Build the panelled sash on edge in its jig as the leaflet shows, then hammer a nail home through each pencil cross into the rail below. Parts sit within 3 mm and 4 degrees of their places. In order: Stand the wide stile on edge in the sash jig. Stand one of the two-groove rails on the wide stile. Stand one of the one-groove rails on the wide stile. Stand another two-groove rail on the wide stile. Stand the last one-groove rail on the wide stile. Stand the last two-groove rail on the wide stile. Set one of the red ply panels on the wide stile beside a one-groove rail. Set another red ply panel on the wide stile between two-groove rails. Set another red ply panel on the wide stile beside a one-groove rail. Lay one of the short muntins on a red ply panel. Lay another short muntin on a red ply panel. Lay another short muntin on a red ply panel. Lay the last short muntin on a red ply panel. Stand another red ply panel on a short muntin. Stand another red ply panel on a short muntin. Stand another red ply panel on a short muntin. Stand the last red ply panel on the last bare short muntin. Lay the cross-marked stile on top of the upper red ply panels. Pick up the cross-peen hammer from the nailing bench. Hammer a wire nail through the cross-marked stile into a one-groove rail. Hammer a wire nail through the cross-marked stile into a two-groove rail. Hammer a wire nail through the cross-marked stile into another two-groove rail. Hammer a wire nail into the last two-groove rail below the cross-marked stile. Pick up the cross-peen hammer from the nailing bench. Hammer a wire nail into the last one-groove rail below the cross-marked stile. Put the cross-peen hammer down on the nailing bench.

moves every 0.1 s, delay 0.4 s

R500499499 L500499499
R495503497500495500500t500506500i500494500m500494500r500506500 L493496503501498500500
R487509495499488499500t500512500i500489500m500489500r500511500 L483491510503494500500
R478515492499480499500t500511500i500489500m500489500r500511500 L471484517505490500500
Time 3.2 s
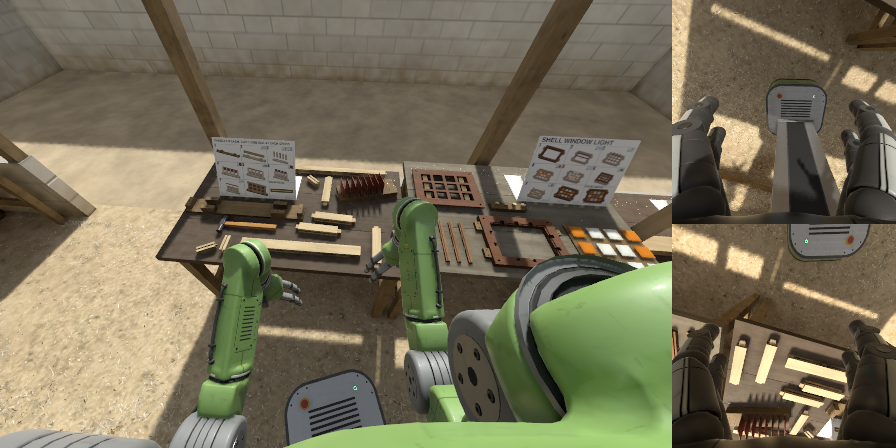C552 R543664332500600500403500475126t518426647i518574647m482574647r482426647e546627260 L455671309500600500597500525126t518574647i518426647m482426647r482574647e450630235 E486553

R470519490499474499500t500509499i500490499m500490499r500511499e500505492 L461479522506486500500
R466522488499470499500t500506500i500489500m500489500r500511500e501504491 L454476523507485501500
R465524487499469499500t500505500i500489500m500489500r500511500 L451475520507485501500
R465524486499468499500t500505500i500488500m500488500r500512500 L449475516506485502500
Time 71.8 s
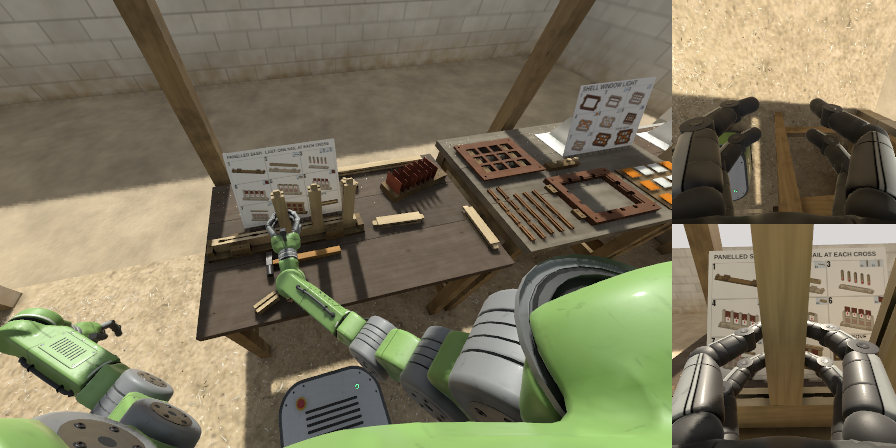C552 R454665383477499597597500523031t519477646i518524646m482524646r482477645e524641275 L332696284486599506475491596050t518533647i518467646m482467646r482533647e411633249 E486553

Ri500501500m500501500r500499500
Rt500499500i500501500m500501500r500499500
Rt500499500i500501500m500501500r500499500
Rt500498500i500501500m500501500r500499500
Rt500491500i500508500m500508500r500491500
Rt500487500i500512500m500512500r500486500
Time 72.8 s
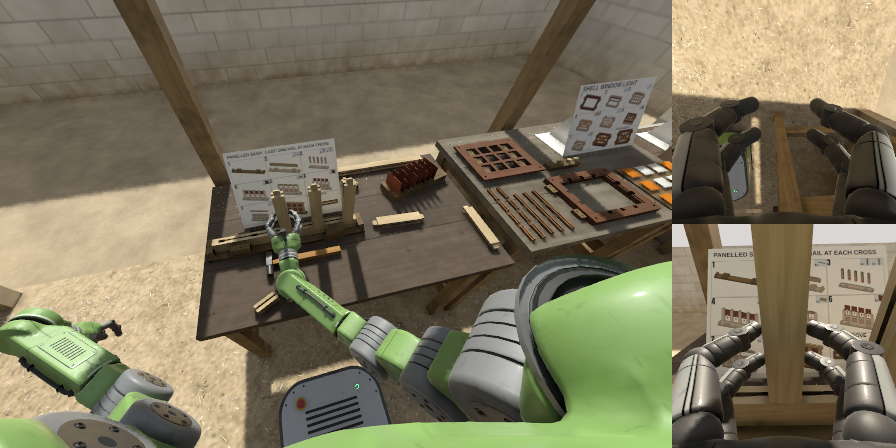C552 R454666383477499597597499523052t519466646i518534647m482533646r482467646e524641275 L332696284487599506475491596050t518533647i518467646m482467646r482533647e411633249 E486553

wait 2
R505498486499501501500t500501500i500498500m500498500r500502500
R511498473498502501500t500507500i500489499m500489499r500510500
R525500473495505504500t500502500i500498500m500498500r500502500
R539500482491509507500t500506499i500492499m500492499r500508499
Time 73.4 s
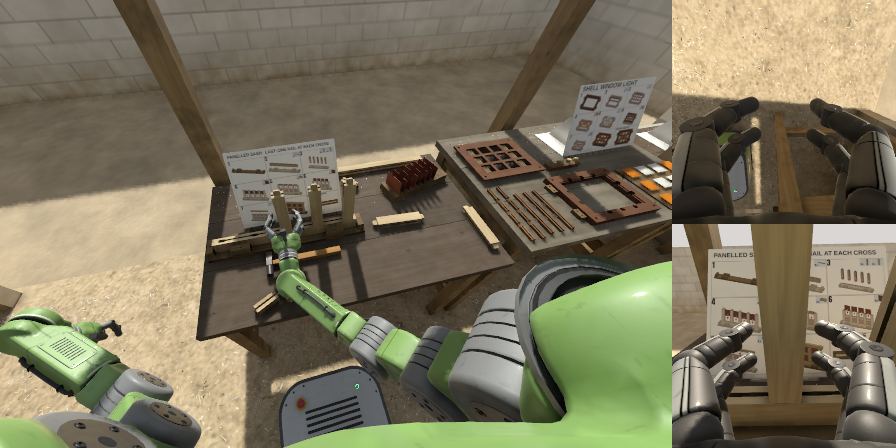C552 R454666383477499597597499523062t519461646i518539646m482539646r482461646e524641275 L332696284487599506475491596050t518533647i518467646m482467646r482533647e411633249 E486553

R551502492486513510500t500499501i500503501m500503501r500498501
R559503499483515511500
R562504503482516512500r500496501
R563505503482516512500i500502500m500502500
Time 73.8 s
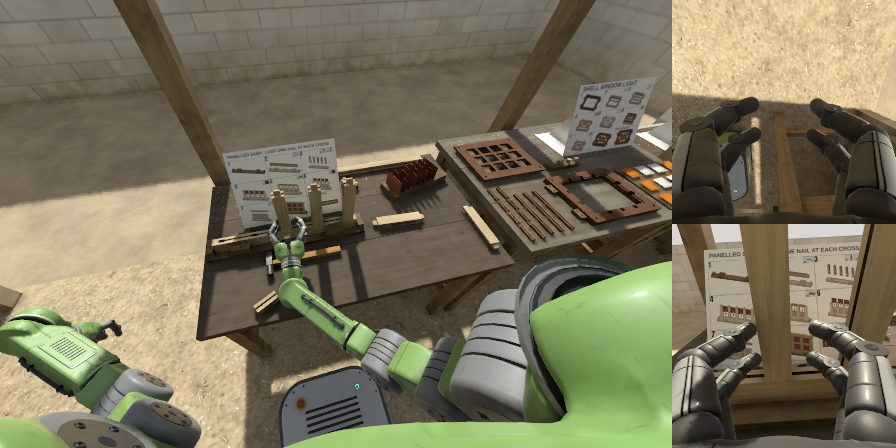C552 R463666374483506598598506516052t519465646i518533646m482533646r482466646e533643267 L332696284487599506475491596050t518533647i518467646m482467646r482533647e411633249 E486553

R563504502482516512500
R563504502482517512500
R564504503482517512500
R564504504481517512500
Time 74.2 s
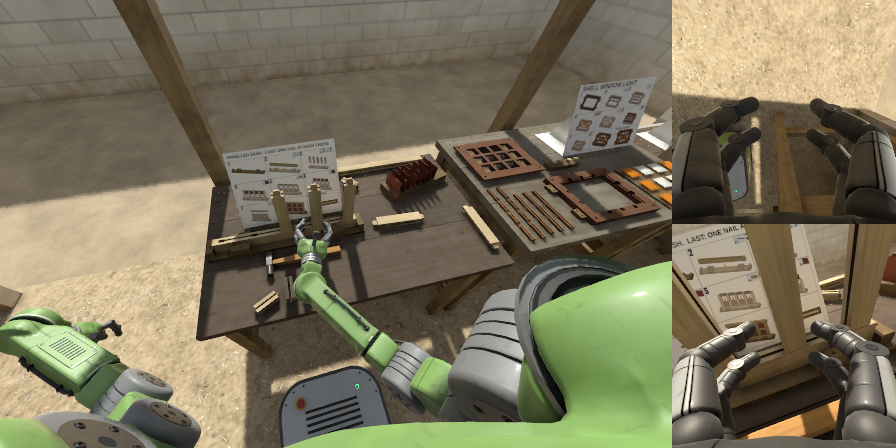C552 R488668374501529596597523492055t519464647i518535647m482535647r482464647e542642260 L332696284487599506475491596050t518533647i518467646m482467646r482533647e411633249 E486553

R564504504481516512500
R564504504482516511500
R565504503482517511500
R565504503481517512500
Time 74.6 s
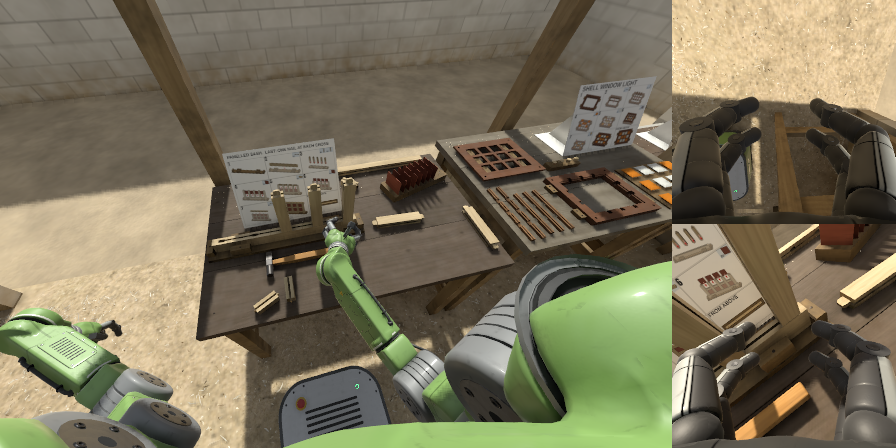C552 R514671375514554583587533464056t519464647i518536647m482536647r482464647e546639258 L332696284487599506475491596050t518533647i518467646m482467646r482533647e411633249 E486553

R565505504481516512500
R565505504481516511500
R565505504481517511500
R565504504481517511500
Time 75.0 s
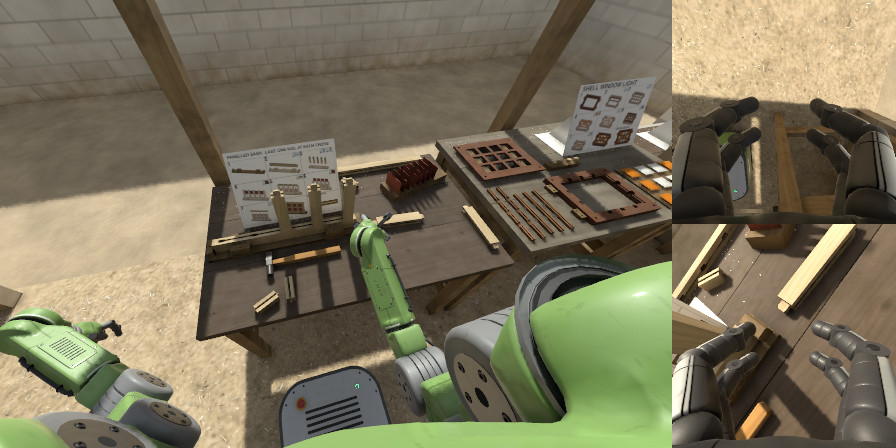C552 R540674376519576562570534437056t519464647i518536647m482536647r482464647e545636263 L332696284487599506475491596050t518533647i518467646m482467646r482533647e411633249 E486553

R566504504482516512500
R565505504482516512500
R563505504482515511500
R559504503483514510500
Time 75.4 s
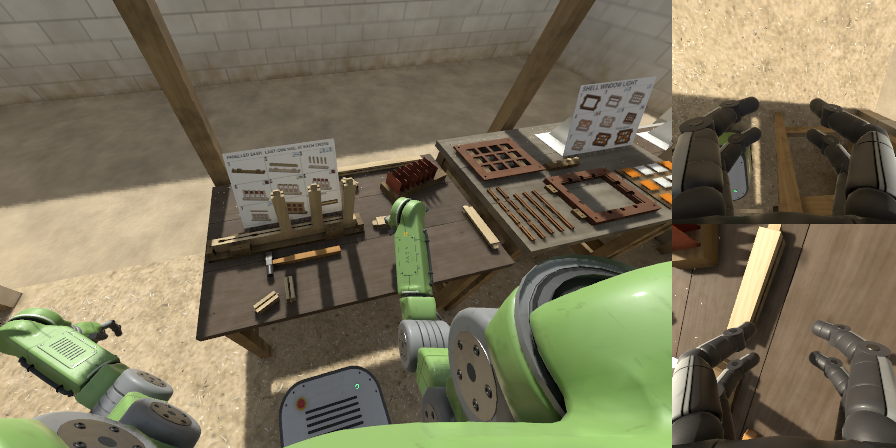C552 R566677377516592536549524416056t519464647i518536647m482536647r482464647e549631279 L332696284487599506475491596050t518533647i518467646m482467646r482533647e411633249 E486553

R548503502487512508500
R535502501490509505500
R519500500495504502500
hold
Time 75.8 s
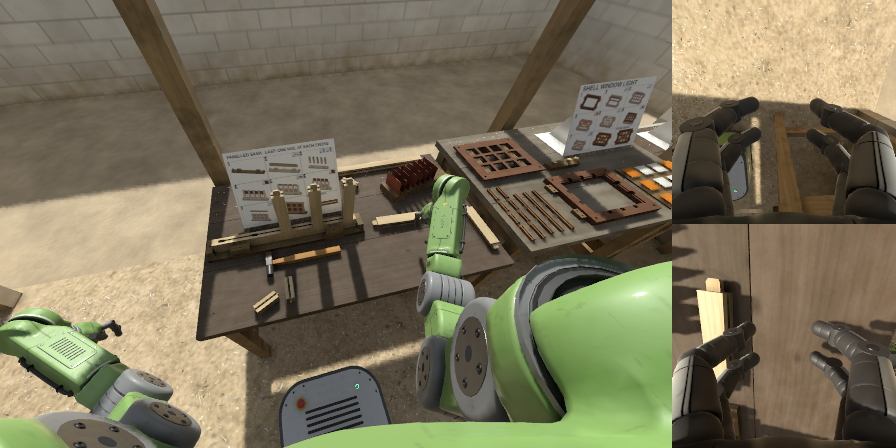C553 R590679378504600509527507404056t519464647i518536647m482536647r482464647e562621300 L332696284486599506475491596050t518533647i518467646m482467646r482533647e411633249 E486553

hold
hold
hold
hold
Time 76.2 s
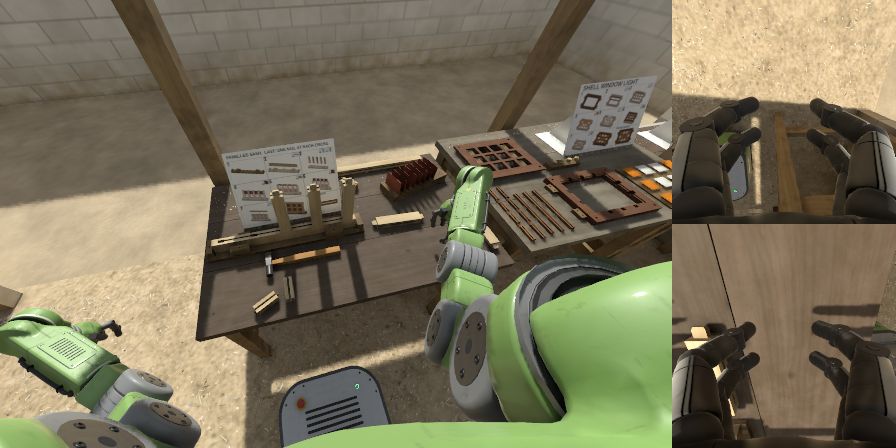C553 R600680378499600499519500402056t519464647i518536647m482536647r482464647e569614308 L332696284486599505475491596050t518533647i518467646m482467646r482533647e410633249 E486553

R500500499
R499500498
hold
hold
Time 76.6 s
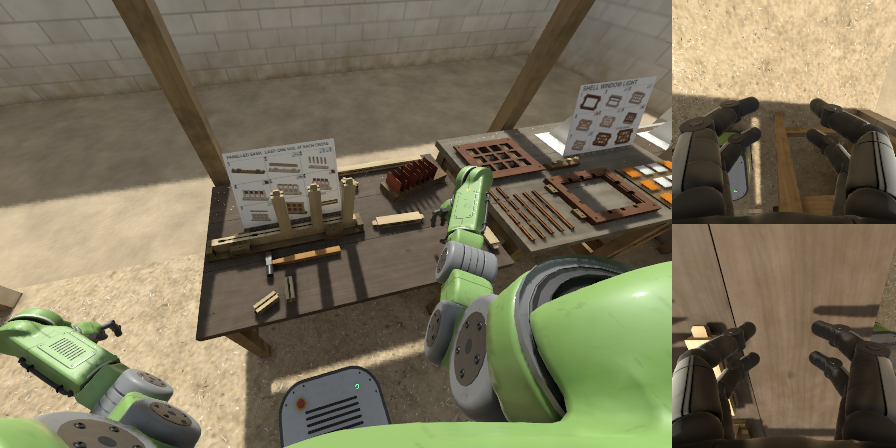C553 R600680379500600500519500402056t519464647i518536647m482536647r482464647e569614308 L332696284486599506475491596050t518533647i518467646m482467646r482533647e411633249 E486553

hold
hold
B506505500
B516514500
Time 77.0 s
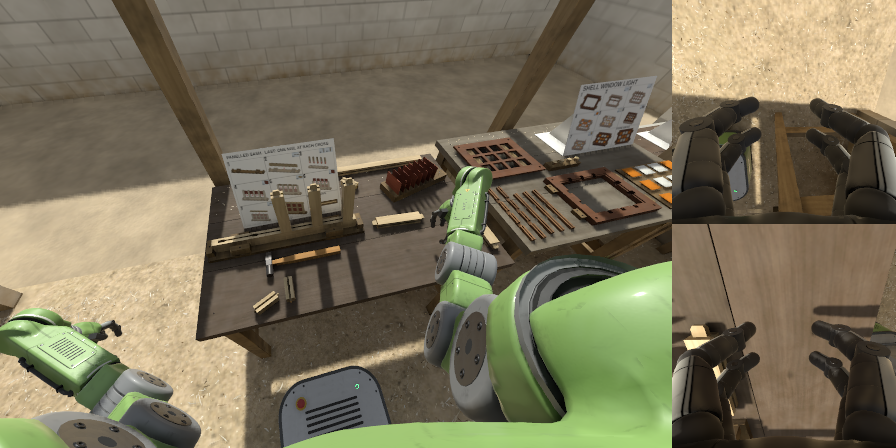C552 R599680378500600500519500402056t519464647i518536647m482536647r482464647e569615308 L332696284486599506475491596050t518533647i518467646m482467646r482533647e411633249 E486553

B529524499
B538532499
B545538499
B548540499
B547539499
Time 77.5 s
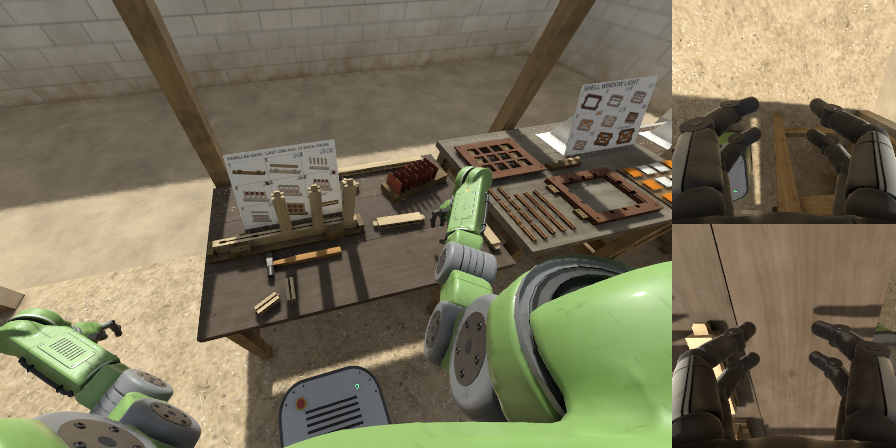C552 R598680379499600500519500402056t519464647i518536647m482536647r482464647e564615311 L330695285486599506475491596050t518533647i518467646m482467646r482533647e406633252 E486553

B542535499
B534529499
B525521499
B513511499
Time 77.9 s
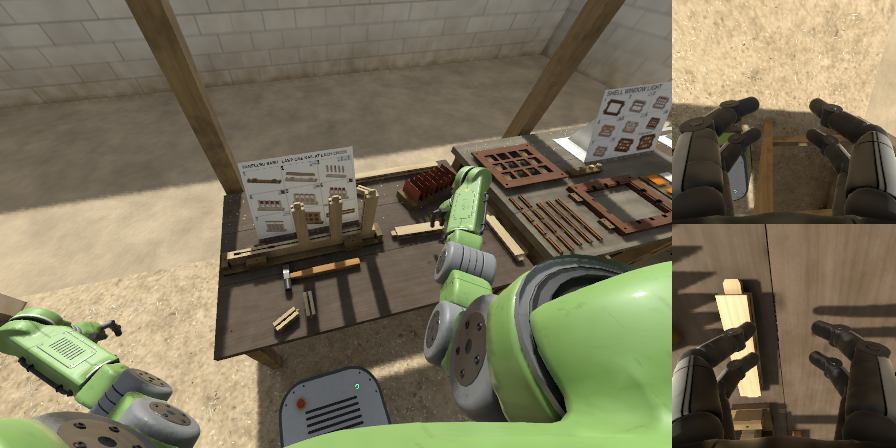C553 R599680379500600500519500402056t519464647i518536647m482536647r482464647e569615308 L332696284487599505475491596050t518533647i518467646m482467646r482533647e411632249 E486553

hold
R503500498
hold
hold
